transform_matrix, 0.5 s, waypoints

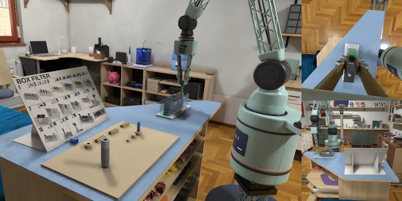R 361 -361 177, -2 0 -100, -78 63 1, 22. Base. Camera 751 1014 465, -14 -95 -29, -99 13 6
matrix: -0.630 -0.776 -0.015 0.361 -0.776 0.630 0.001 -0.361 0.009 0.012 -1.000 0.177; gripper: 0.022
base: 0.000 0.000 0.000

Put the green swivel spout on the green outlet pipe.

matrix: -0.630 -0.776 -0.015 0.361 -0.776 0.630 0.000 -0.360 0.009 0.011 -1.000 0.172; gripper: 0.042
